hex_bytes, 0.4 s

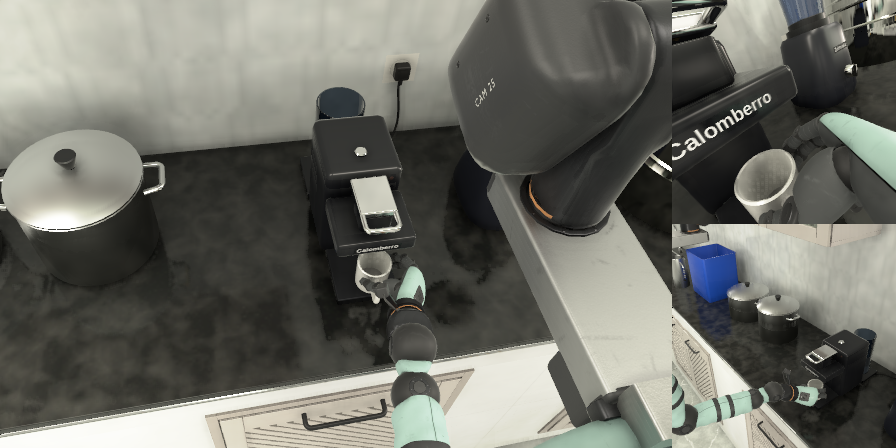R 148 942 601, -53 59 61, 75 0 66, 56, tips 15 12 124, 24 85 126, 5 82 125, -12 43 56, -28 41 51. Camera 1026, 5 80 60, 100 -7 0

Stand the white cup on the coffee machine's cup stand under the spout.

88C87C9A1800800800918800800800800800800800800800800800800800800800
